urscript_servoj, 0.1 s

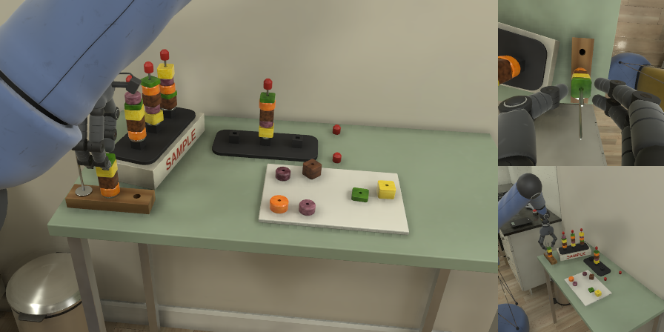R joints -33 137 35 137 -56 21 -4, 528 -281 125, -2 1 -100, -99 10 2, 40, tips 0 -32 176, 15 30 178, -15 30 178. Torso joints 604. Base. Camera -336 -565 674, 83 0 -56, 1 -100 1
servoj([-0.5723, 2.3873, 0.6170, 2.3930, -0.9785, 0.3627, -0.0669])
rq_move(188)
set_thumb([0.000, -0.032, 0.176])
set_index([0.015, 0.030, 0.178])
set_middle([-0.015, 0.030, 0.178])
set_torso([0.604])
set_base([0.000, 0.000, 0.0000])

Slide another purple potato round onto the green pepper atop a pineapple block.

servoj([-0.5173, 2.3698, 0.6251, 2.3802, -1.0135, 0.4250, -0.0935])
set_index([0.015, 0.031, 0.178])
set_middle([-0.015, 0.031, 0.178])
set_torso([0.606])
set_base([0.000, 0.000, 0.0001])
